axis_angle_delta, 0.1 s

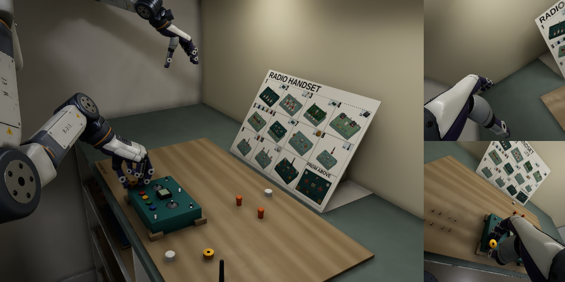R 305 -187 67, 0 -1 -100, 95 -30 0, 21, tips 13 28 125, 24 65 125, 6 64 126, -10 42 56, -22 41 51. L 664 168 268, 0 0 -100, -100 1 0, 96, tips 15 12 123, 21 -106 124, 4 -106 125, -13 -106 122, -28 -104 102. Base. Camera 21 -934 509, 53 75 -39, 82 -58 0

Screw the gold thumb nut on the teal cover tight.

right position: -0.1 -0.1 0.0; rotation: 0.01 0.01 1.00 28.0; gripper: 2.3; thumb: 0.1 -0.1 0.0; index: 0.0 0.1 0.0; middle: 0.0 0.2 0.0; ring: 0.0 -0.2 0.3; little: 0.1 -0.2 0.3
left position: 0.0 -0.1 0.0; thumb: 0.0 0.0 0.0; index: 0.0 0.0 0.0
base: 0.0 0.0 0.0
